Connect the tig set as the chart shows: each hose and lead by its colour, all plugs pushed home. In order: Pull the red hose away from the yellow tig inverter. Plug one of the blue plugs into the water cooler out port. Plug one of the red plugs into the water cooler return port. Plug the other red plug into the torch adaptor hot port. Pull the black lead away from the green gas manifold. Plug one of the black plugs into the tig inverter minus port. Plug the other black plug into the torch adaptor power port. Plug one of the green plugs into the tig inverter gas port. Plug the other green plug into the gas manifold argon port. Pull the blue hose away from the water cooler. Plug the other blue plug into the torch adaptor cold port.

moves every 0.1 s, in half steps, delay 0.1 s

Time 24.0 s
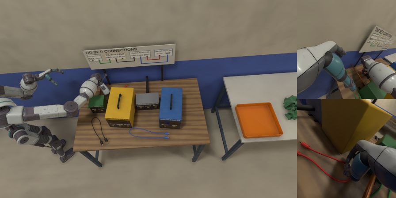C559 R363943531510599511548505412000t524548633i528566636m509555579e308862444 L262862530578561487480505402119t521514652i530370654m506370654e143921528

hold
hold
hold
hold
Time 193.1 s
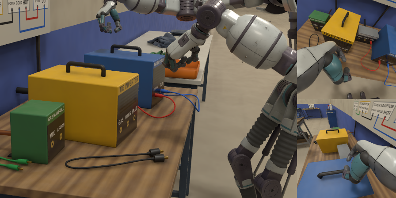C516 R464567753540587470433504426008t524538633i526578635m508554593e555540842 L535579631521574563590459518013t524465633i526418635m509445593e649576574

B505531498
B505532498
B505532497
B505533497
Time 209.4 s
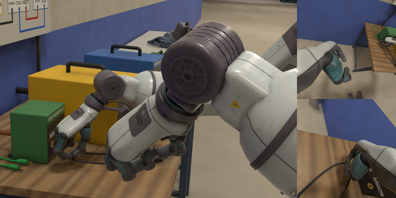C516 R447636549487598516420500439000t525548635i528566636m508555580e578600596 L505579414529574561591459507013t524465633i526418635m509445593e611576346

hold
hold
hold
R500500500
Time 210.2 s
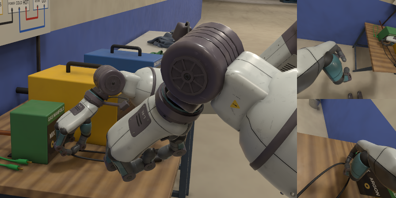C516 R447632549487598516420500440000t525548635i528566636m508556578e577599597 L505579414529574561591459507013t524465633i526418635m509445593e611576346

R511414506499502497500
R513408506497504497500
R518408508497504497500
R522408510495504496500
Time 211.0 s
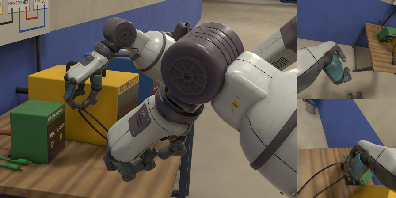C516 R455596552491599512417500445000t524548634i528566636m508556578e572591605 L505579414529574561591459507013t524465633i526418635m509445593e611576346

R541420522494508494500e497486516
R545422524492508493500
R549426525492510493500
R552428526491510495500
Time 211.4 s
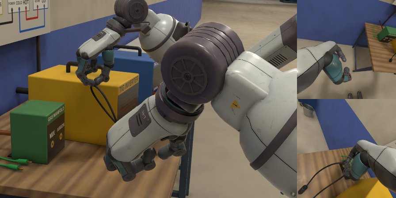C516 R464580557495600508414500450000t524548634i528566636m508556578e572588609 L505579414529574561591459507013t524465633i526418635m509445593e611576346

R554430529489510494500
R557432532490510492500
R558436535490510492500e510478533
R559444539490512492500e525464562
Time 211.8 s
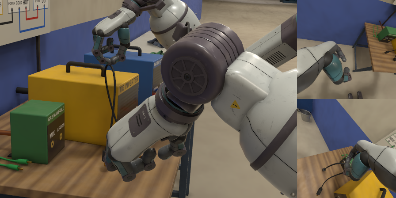C516 R476565563498600501410499456000t524548634i528566636m508556578e574585614 L505579414529574561591459507013t524465633i526418635m509445593e611576346

R558450545489512494500e542446586
R558456552489514494500e551452581
R557464557489514494500e557464568
R553476562489516494500e571462571
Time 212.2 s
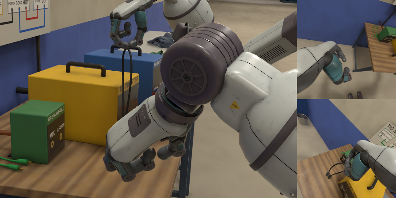C516 R488554572501600495406499465000t524548634i527566636m508556578e582576629 L505579414529574561591459507013t524465633i526418635m509445593e611576346

R547484567491518497500e575468564
R544488574492518497500
R540494581492520497500
R534492588492520497500
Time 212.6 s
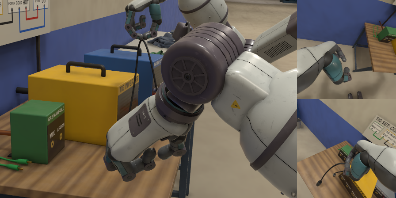C516 R499551585502599488403500477000t524548634i527566636m508556578e597571641 L505579414529574561591459507013t524465633i526418635m509445593e612576346

R530492591494520498500e556502517
R525494593496522499500
R520496596496522499500
R515498598499520497500
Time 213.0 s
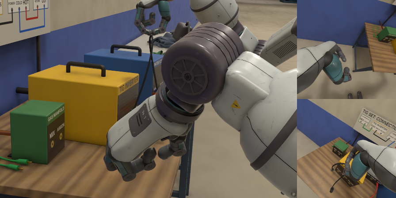C516 R504549602501598483401499490000t524548634i527566636m508556578e610572645 L505579415528574561591459507013t524465633i526418635m509445593e612576346

R511498599499520497500
R507500597498520499500
R506500595500520500500
R503500590501518498500e513498505
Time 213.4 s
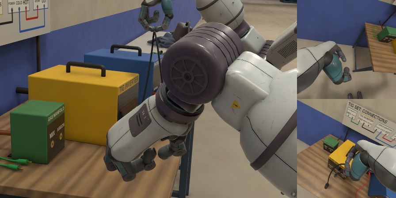C516 R508549624498598480400500507000t524548634i527566636m508556578e617572647 L505579414528574561591459507013t524465633i526418635m509445593e612576346

R499500584501516498500
R498500575502514501500
R497500564502512501500
R496498554502510501500
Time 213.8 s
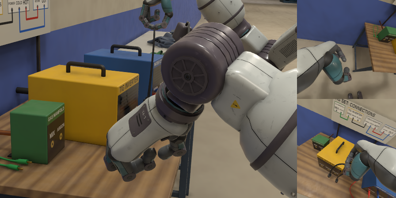C516 R508549642496598479402500519000t524548634i528566636m508556578e620571648 L505579415529574561591459507013t524465633i526418635m509445593e611576346

R495498545502508501500
R497498535
R498500525500504500500
R499500516
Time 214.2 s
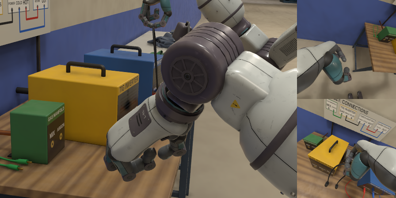C516 R507549652495598480403500524000t524548634i528566636m508556578e620569649 L505579415529574561591459507013t524465633i526418635m509445593e611576346

R499500510
R499498504502502501500
hold
hold
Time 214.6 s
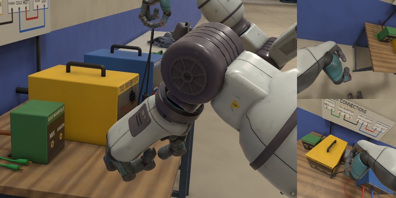C516 R507549655495598480403500526000t524548634i528566636m508556578e620569649 L505579415529574561591459507013t524465633i526418635m509445593e611576346

R500500500
hold
hold
hold
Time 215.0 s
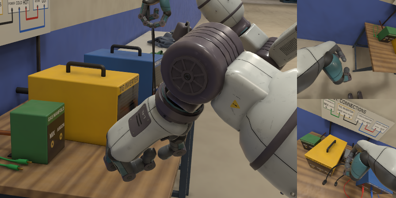C516 R507549655494598481403500526000t524548634i528566636m508556578e621569649 L505579414529574561591459507013t524465633i526418635m509445593e611576346

hold
hold
hold
hold
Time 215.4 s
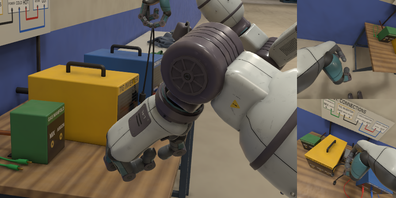C516 R507549655494598481403500526000t524548634i528566636m508556578e621569649 L505579414529574561591459507013t524465633i526418635m509445593e611576346

hold
hold
hold
hold
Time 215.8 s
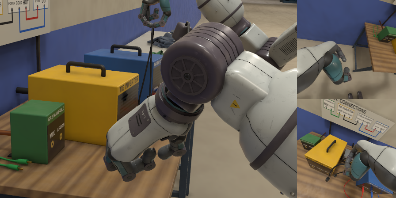C516 R507549655494598481403500526000t524548634i528566636m508556578e621569649 L505579415529574561591459507013t524465633i526418635m509445593e611576346

hold
hold
hold
hold
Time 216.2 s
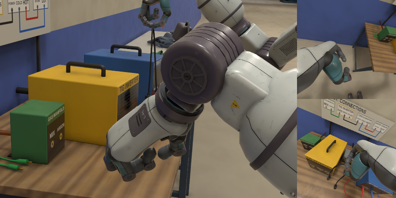C516 R507549655494598481403500526000t524548634i528566636m508556578e621569649 L505579415529574561591459507013t524465633i526418635m509445593e611576346

hold
hold
hold
hold
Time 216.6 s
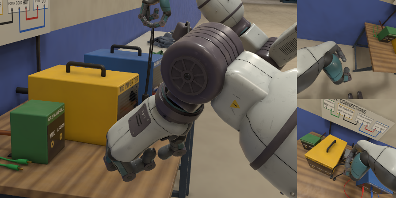C516 R507549655494598481403500526000t524548634i528566636m508556578e621569649 L505579415529574561591459507013t524465633i526418635m509445593e611576346

hold
hold
hold
hold
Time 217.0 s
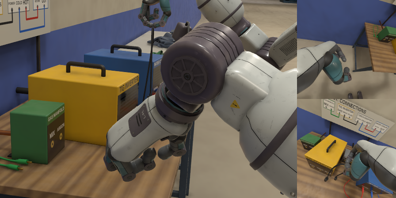C516 R507549655494598481403500526000t524548634i528566636m508556578e621569649 L505579415529574561591459507013t524465633i526418635m509445593e611576346

hold
hold
hold
hold
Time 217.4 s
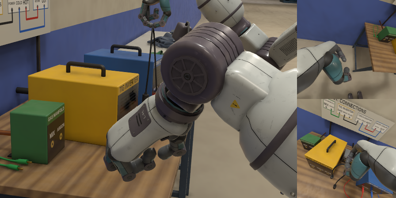C516 R507549655494598481403500526000t524548634i528566636m508556578e621569649 L505579415529574561591459507013t524465633i526418635m509445593e611576346

hold
hold
hold
hold
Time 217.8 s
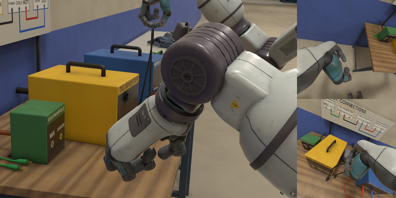C516 R507549655494598481403500526000t524548634i528566636m508556578e621569649 L505579414529574561591459507013t524465633i526418635m509445593e611576346

hold
hold
hold
hold
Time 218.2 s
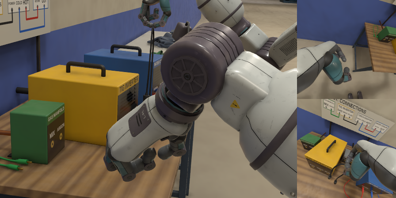C516 R507549655494598481403500526000t524548634i528566636m508556578e621569649 L505579415529574561591459507013t524465633i526418635m509445593e611576346

hold
hold
hold
hold
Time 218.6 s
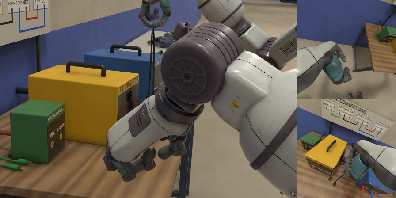C516 R507549655494598481403500526000t524548634i528566636m508556578e621569649 L505579415529574561591459507013t524465633i526418635m509445593e611576346

hold
hold
hold
hold
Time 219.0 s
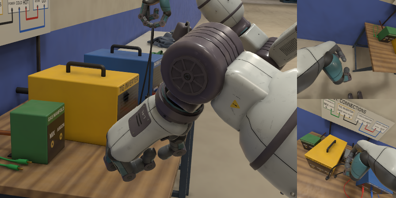C516 R507549655494598481403500526000t524548634i528566636m508556578e621569649 L505579414529574561591459507013t524465633i526418635m509445593e611576346

hold
hold
hold
hold
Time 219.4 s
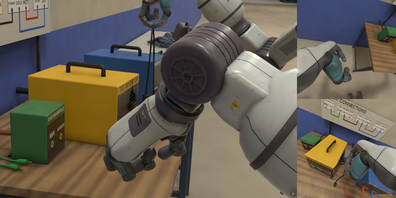C516 R507549655494598481403500526000t524548634i528566636m508556578e621569649 L505579415529574561591459507013t524465633i526418635m509445593e611576346

hold
hold
hold
hold
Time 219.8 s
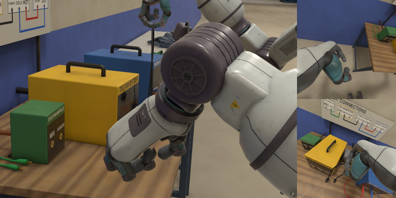C516 R507549655494598481403500526000t524548634i528566636m508556578e621569649 L505579414529574561591459507013t524465633i526418635m509445593e611576346

hold
hold
hold
hold
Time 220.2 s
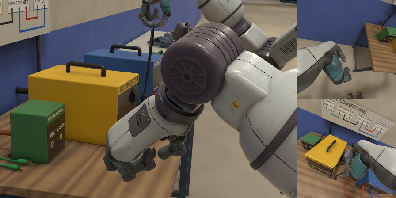C516 R507549655494598481403500526000t524548634i528566636m508556578e621569649 L505579415529574561591459507013t524465633i526418635m509445593e611576346

hold
hold
hold
hold
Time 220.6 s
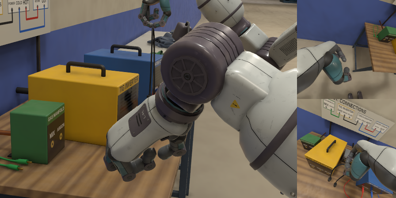C516 R507549655494598481403500526000t524548634i528566636m508556578e621569649 L505579415529574561591459507013t524465633i526418635m509445593e611576346

hold
hold
hold
hold
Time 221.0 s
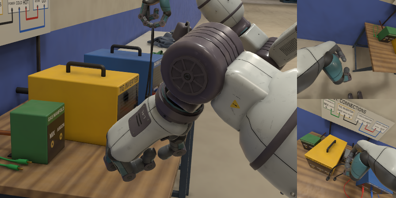C516 R507549655494598481403500526000t524548634i528566636m508556578e621569649 L505579415529574561591459507013t524465633i526418635m509445593e611576346

hold
hold
hold
hold
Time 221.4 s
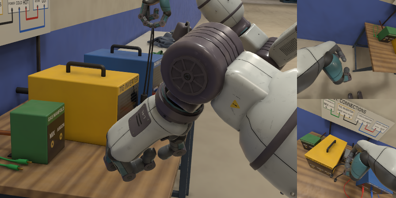C516 R507549655494598481403500526000t524548634i528566636m508556578e621569649 L505579415529574561591459507013t524465633i526418635m509445593e611576346

hold
hold
hold
hold
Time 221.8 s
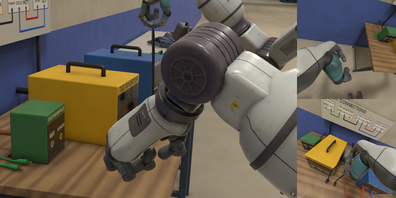C516 R507549655494598481403500526000t524548634i528566636m508556578e621569649 L505579415529574561591459507013t524465633i526418635m509445593e611576346

hold
R494512513
R487524525498498499500
R483532530
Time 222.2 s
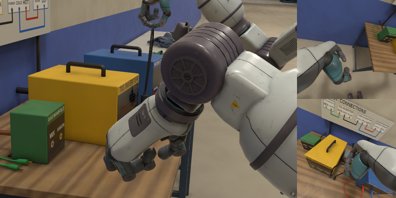C516 R506549656494598481403500526000t524548634i528566636m508556578e621569649 L505579414529574561591459507013t524465633i526418635m509445593e611576346

R484532528
R492538523
R501542515
R513546506
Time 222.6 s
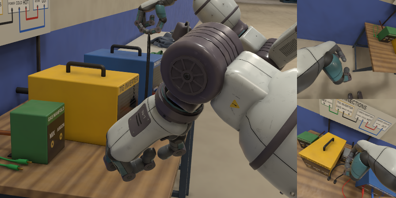C516 R503557661495598479403501525000t524548634i528566636m508556578e620570648 L504579415529574561591459507013t524465633i526418635m509445593e611576346

R522546499
R527546495
R532542492
R544542488
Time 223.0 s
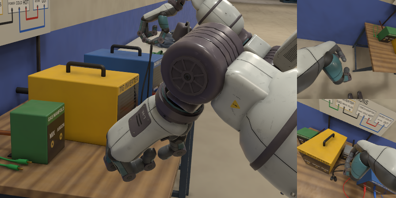C516 R507566662495598480403500525000t524548635i528566636m508556578e626577644 L505579414529574561591459507013t524465633i526418635m509445593e611576346

R553542486
R563546483
R568550481
R572552480
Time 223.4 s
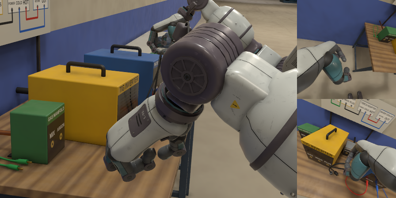C516 R518576659494598480403499525000t524548635i528566636m508556578e636586638 L505579414529574561591459507013t524465633i526418635m509445593e611576346

R572552480
R570554480
R568556481
R565558482
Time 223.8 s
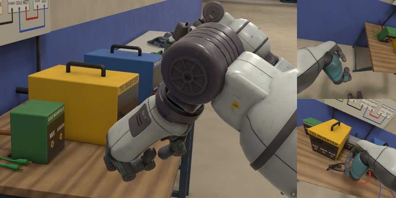C516 R533587655494598480403499525000t524548635i528566636m508556578e650595628 L505579414529574561591459507013t524465633i526418635m509445593e611576346

R561558483
R554558485
R547556486
R544558488e543522449
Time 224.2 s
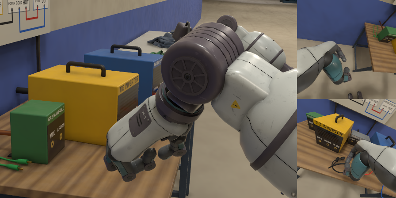C516 R546599651494598480403499525000t524548635i528566636m508556578e663602617 L505579414529574561591459507013t524465633i526418635m509445593e611576346

R542558489e541520448
R542558489e540516450
R540560488
R540562488
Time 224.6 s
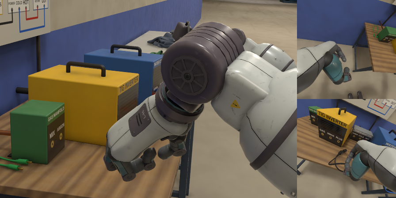C516 R555611649494598479403500525000t524548635i528566636m508556578e672606606 L505579414529574561591459507013t524465633i526418635m509445593e611576346

R540562488
R539560490
R539560490
R540560488
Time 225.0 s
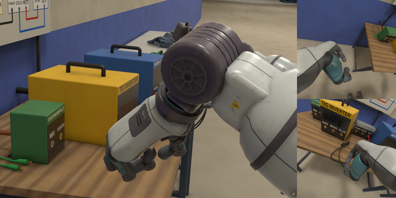C516 R564624646495598479403500525000t524548635i528566636m508556578e681608596 L505579414529574561591459507013t524465633i526418635m509445593e612576346

R540560488
R535556489e526506456
R532550492501500498500e520506460
R525538494
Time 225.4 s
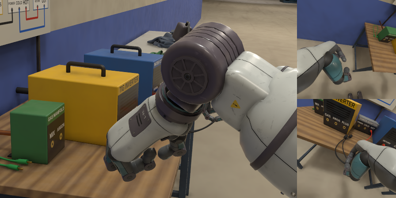C516 R572636644495598479403500525000t524548635i528566636m508556578e688609586 L505579414529574561591459507013t524465633i526418635m509445593e611576346

R516526495
R510516497
hold
hold
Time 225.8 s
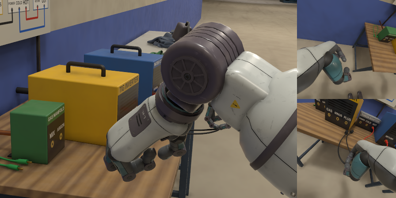C516 R576642643495598480403500525000t524548635i528566636m508556578e690609581 L505579414529574561591459507013t524465633i526418635m509445593e611576346

R506500508500508500500
R511502517500518500500
R517502525500526500500e515496486
R519502530500530500500e530484498
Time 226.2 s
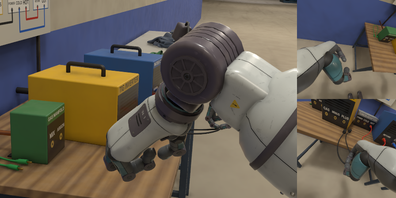C516 R577642645494598480405501531000t524548635i528566636m508556578e691610580 L505579415529574561591459507013t524465633i526418635m509445593e611576346

R521502532502532501500e535480502
R520504534502532501500e535480502
R521502532502532501500e531480502
R518500529502530501500e527482501
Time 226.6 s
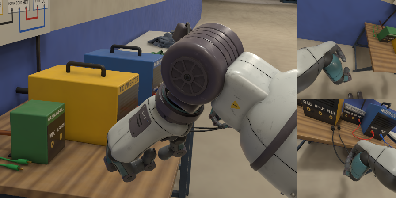C516 R581643651490598482414501552000t524548635i528566636m508556578e697606580 L505579415529574561591459507013t524465633i526418635m509445593e611576346

R516504522502524501500e520488498
R513504519500520500500e515492499
R510502514500516500500e513492500
R505500510502510501500e511490504
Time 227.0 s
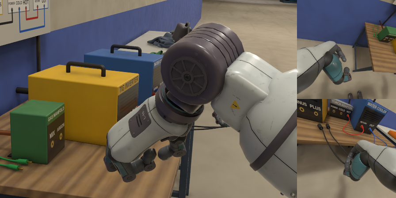C516 R584644657486598484426501567000t524548635i528566636m508556578e701603581 L505579415529574561591459507013t524465633i526418635m509445593e611576346

Re508494503
R503500503500502500500
hold
R498498499
